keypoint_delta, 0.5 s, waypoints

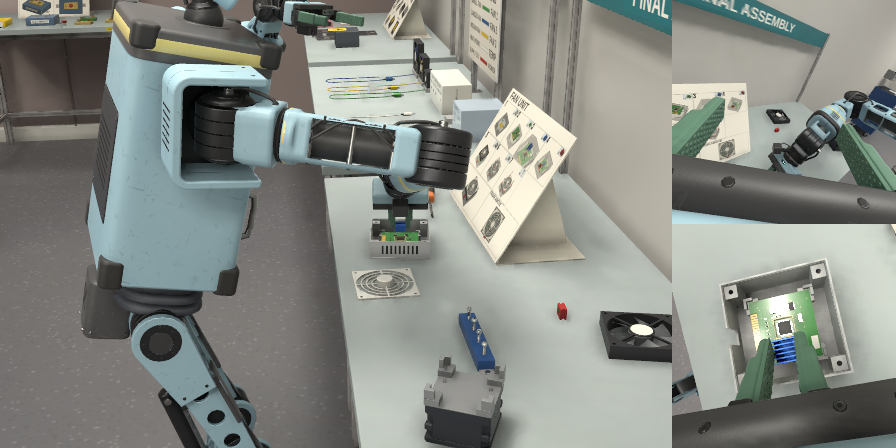R 119 684 1634, 4 85 53, 100 -1 -7, 21. L 3 296 1832, 75 7 -66, -65 -14 -75, 110. Base. Camera 756, -1 39 92, 100 2 0

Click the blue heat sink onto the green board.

R502519520521500498479500501 L500500500500500500499500501 B500500500
